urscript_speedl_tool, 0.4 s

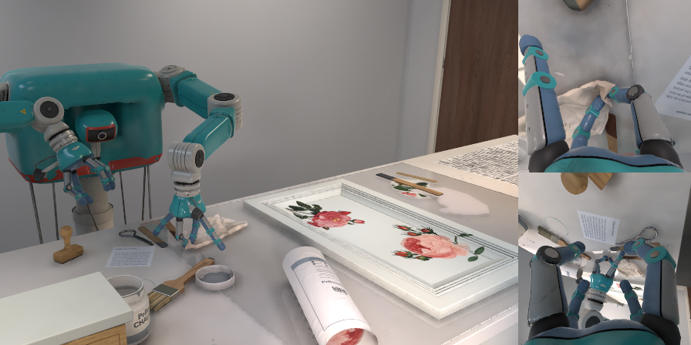R -376 428 1182, 54 82 -20, 53 -15 83, 70, tips 0 -42 123, 41 0 123, 0 42 123, -42 0 123. L -166 554 1178, 0 100 -2, -41 -2 -91, 2, tips 0 9 121, 91 0 113, 0 -7 120, -93 0 111. Camera 566, 0 30 95, 100 -1 0

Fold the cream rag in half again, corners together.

speedl(in_tool([0.000, 0.000, 0.000, 0.00, 0.00, 0.00]), a=5) # right
rq_move(114) # right
set_thumb([0.000, 0.000, 0.000]) # right
set_index([0.000, 0.000, 0.000]) # right
set_middle([0.000, 0.000, 0.000]) # right
set_ring([0.000, 0.000, 0.000]) # right
speedl(in_tool([-0.002, -0.003, 0.000, 0.00, 0.00, 0.00]), a=5) # left
rq_move(255) # left
set_thumb([0.000, 0.000, 0.000]) # left
set_index([-0.011, 0.000, 0.008]) # left
set_middle([0.000, 0.000, 0.000]) # left
set_ring([0.015, 0.000, 0.010]) # left
